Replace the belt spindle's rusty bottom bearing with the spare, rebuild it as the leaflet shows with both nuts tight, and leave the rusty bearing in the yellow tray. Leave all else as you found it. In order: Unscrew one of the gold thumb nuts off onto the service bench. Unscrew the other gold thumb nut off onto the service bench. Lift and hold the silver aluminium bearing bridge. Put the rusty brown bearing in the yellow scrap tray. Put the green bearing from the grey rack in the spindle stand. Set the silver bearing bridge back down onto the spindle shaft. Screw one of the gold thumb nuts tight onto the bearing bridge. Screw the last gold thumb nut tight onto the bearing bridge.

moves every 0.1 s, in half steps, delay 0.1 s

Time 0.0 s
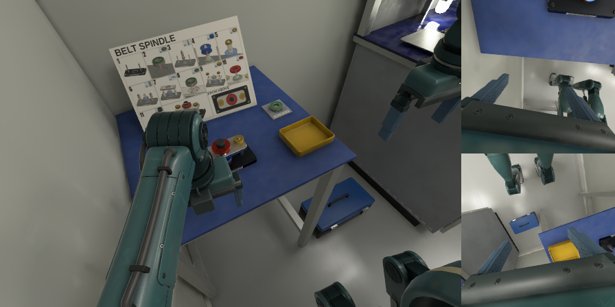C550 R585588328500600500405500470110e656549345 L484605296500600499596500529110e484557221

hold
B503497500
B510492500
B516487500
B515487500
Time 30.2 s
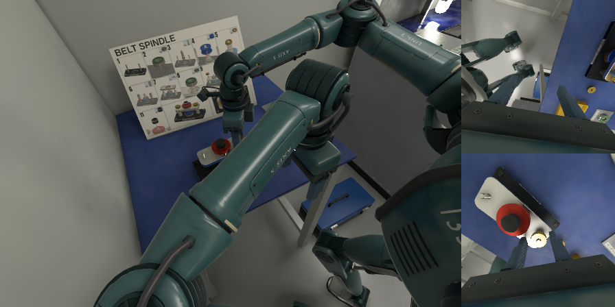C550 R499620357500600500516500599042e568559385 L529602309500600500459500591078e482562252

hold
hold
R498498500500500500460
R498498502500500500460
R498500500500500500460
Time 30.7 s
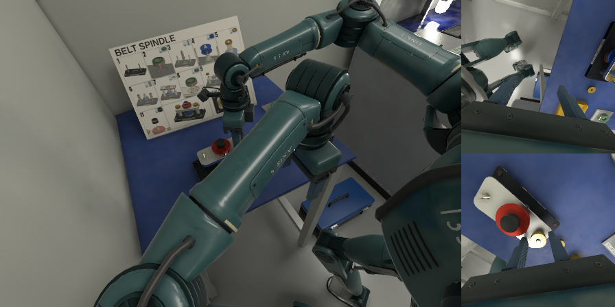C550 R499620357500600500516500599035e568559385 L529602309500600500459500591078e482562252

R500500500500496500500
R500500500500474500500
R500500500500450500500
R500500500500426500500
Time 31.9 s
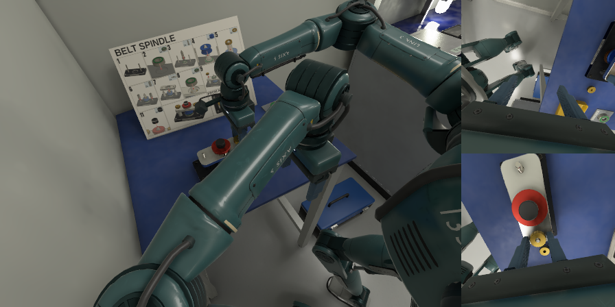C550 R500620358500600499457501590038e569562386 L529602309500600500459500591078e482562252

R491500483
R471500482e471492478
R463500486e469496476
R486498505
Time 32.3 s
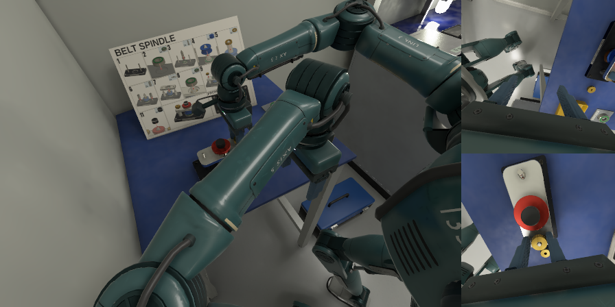C550 R497620356500600500457500590032e567561385 L529602309500600500459500591078e482561252

R518500527
R540500527
R543500519502500500500
R514500495
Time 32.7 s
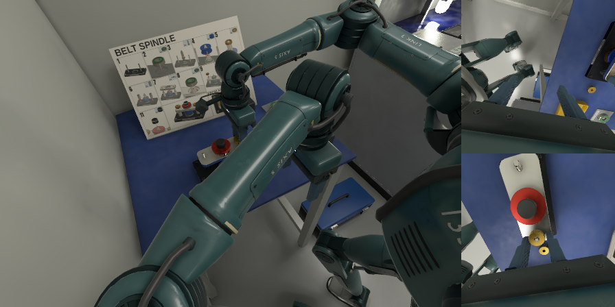C550 R501620359500600499456501590032e569561386 L530602309500600500459500591078e482562252

R482500473
R459500475
R457500483
R486500505
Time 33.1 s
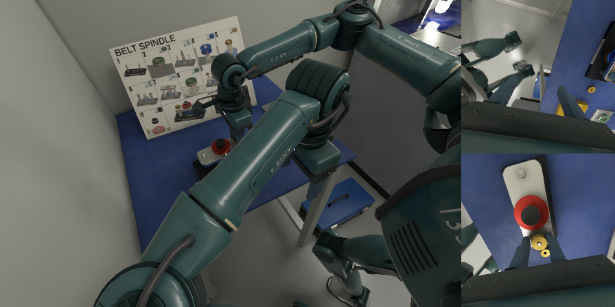C550 R497620356501600500457500590032e567561385 L529602309500600500459500591078e482562252

R518500527
R540500527
R543500519
R514500495
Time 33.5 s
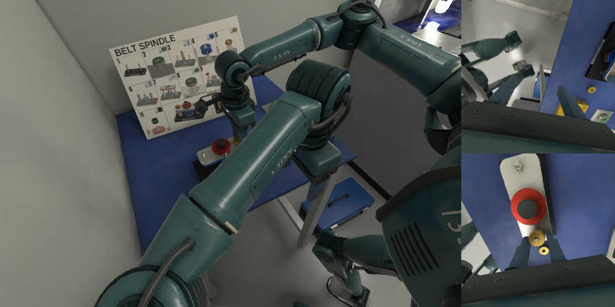C550 R501620359500600499456501590032e569561386 L530602309500600500459500591078e482562252

R482500475
R459500475
R457500483
R486500505
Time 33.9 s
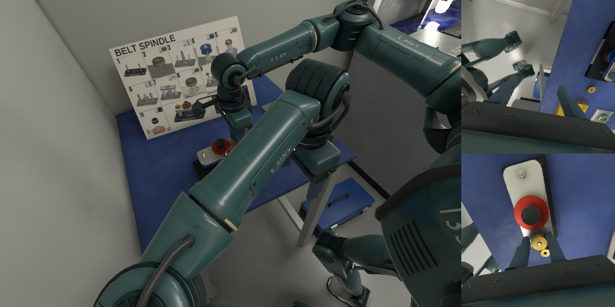C550 R497620356501600500457500590032e567561385 L529602309500600500459500591078e482562252

R518500527
R540500527
R543500519e541490525
R514500495
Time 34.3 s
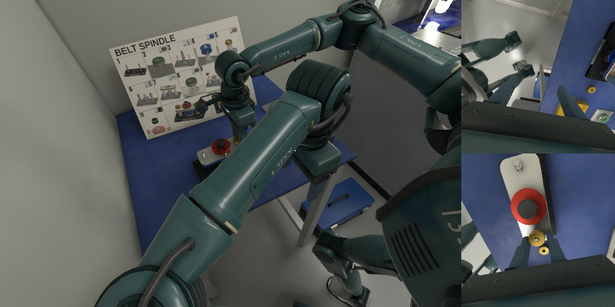C550 R501620359500600499456501590032e569562386 L530602309500600500459500591078e482562252

R482498473
R459498475
R457498483
R486500507
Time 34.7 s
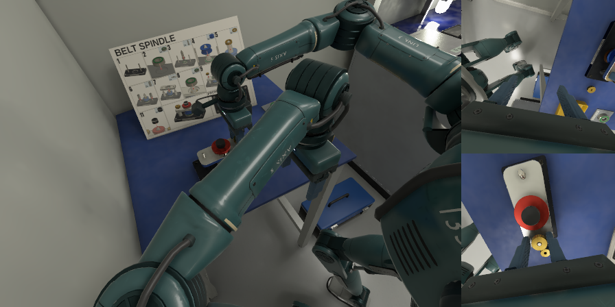C550 R496620356501600500457500590032e567561385 L529602309500600500459500591078e482562252

R518500527
R540500527
R543500519
R516500495
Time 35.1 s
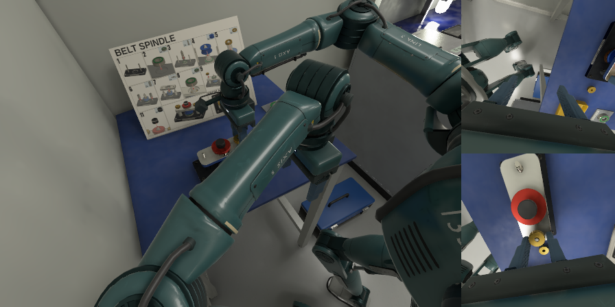C550 R501620359500600499456501590032e569561386 L529602309500600500459500591078e482562252

R484500475
R463500478
R463500486
R490500499
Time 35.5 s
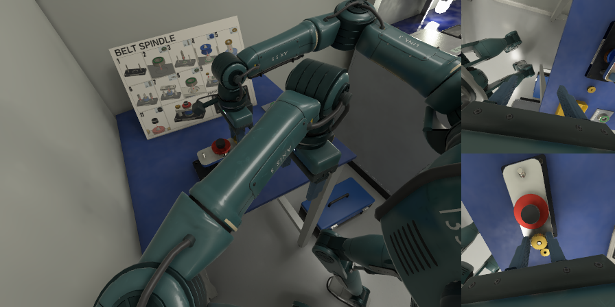C550 R497620357500600500457500590032e567561385 L529602309500600500459500591078e482562252

R517500511
R519500511
hold
hold
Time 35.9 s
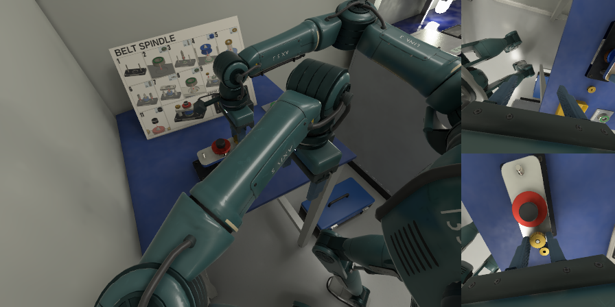C550 R499620358500600500456500590031e568561386 L530602309500600500459500591078e482562252

hold
R508500504
R514500505
R506500494
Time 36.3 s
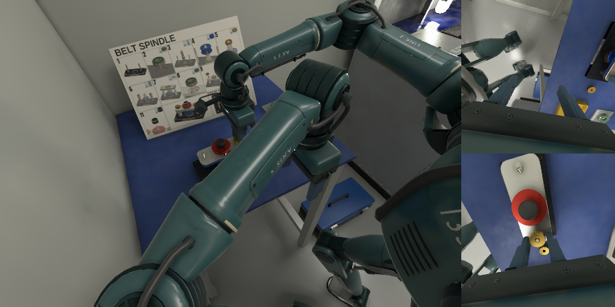C550 R500620358500600500456500590031e568561386 L529602309500600500459500591078e482562252

R491500483
R471498482
R463498486
R486500505
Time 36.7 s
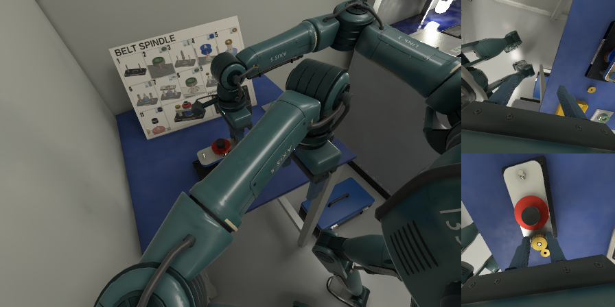C550 R496620356501600500456500590032e567561385 L529602309500600500459500591078e482562252

R518500525
R541500525
R543500519e541490525
R514500497
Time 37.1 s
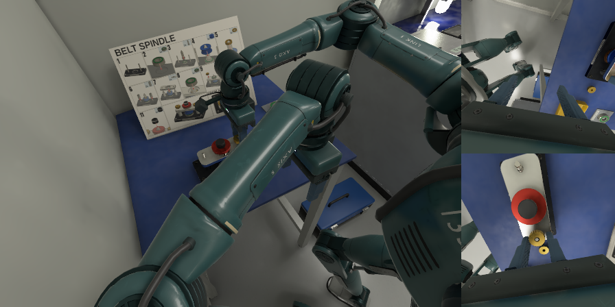C550 R502620359500600499456501590031e571561388 L529602309500600500459500591078e482562252

R482500475
R460500473
R459500483
R486500505
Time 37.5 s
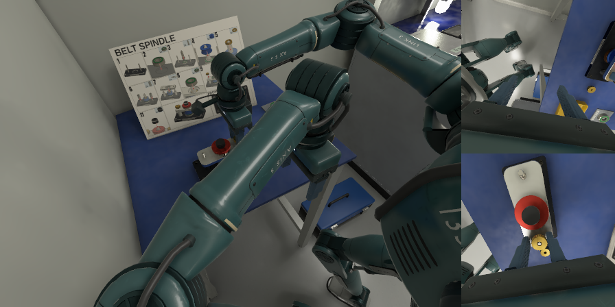C550 R496619356501600500457500590032e567560385 L529602309500600500459500591078e482562252

R518500527
R540500527
R543500519
R514500495
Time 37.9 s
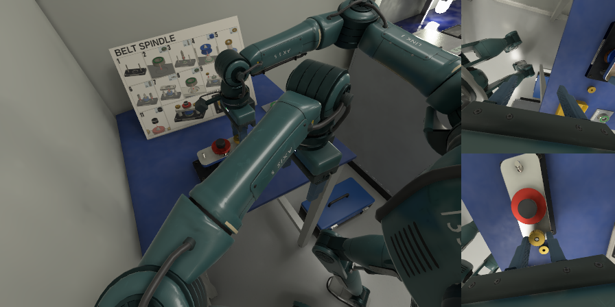C550 R501619359500600499456501590032e569561386 L529602309500600500459500591078e482562252

R482500475
R459500475
R457498483
R486498505
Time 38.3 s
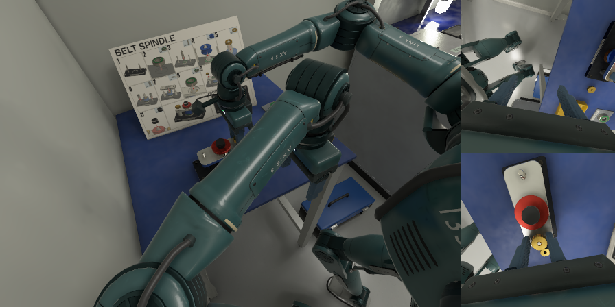C550 R497619356501600500457500590032e567561385 L529602309500600500459500591078e482562252

R518500527
R540500527
R543500519
R514500495
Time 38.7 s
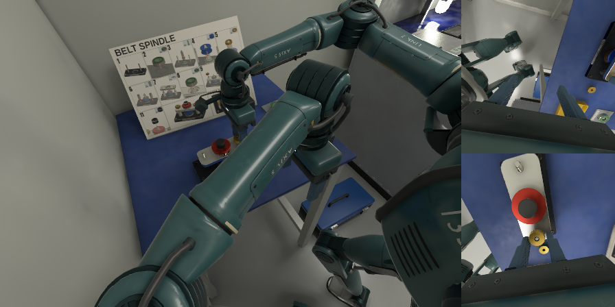C550 R502619359500600499456501590031e571561388 L529602309500600500459500591078e482562252

R482500475
R459500475
R457500483
R486498505
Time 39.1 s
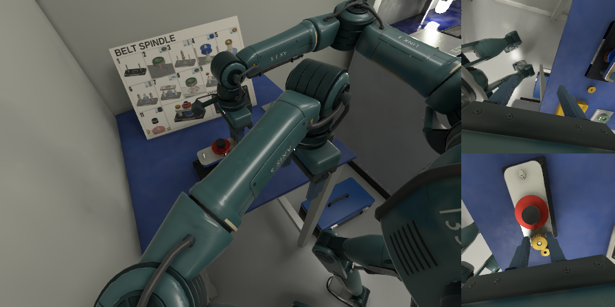C550 R497619356501600500457500590032e567561385 L529602309500600500459500591078e482562252

R518498527e525494518
R541500525e540490527
R543500519
R514500495
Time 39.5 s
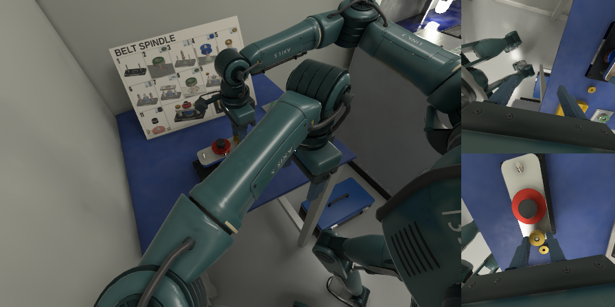C550 R501619359500600499456501590032e569560386 L530602309500600500459500591078e482561252

R482500475
R463500478
R465500486
R490500499
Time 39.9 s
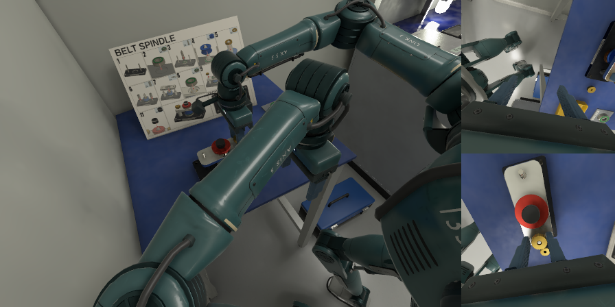C550 R497619357500600500457500590032e567560385 L529602309500600500459500591078e482561252

R517500511
R519500511
hold
hold
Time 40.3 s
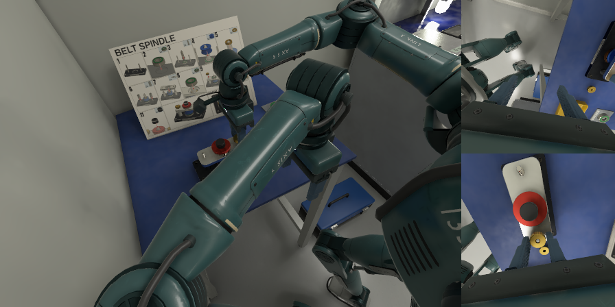C550 R499619358500600500456500590031e568560385 L530602309500600500459500591078e482561252

R500500500500452500468
R500500500502404502500
R500500500502388502500
R500500500500386500500
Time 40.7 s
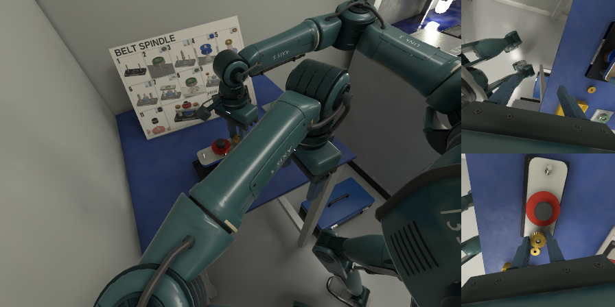C550 R499619358500600500420500560029e568561386 L529602309500600500459500591078e482561252

R500500500502386500500e498504500
R500500500502386502500
R500500500500386500500
R500498502500386500500
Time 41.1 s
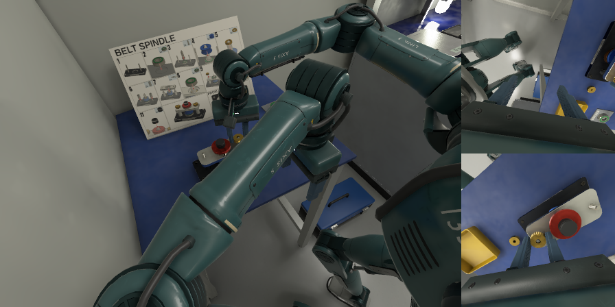C550 R499619358500600500402500478029e568563386 L529602309500600500459500591078e482561252

R498498500502386500500
R498498500502386502500e500500500
R498498500500386502500
R498496500500396502500
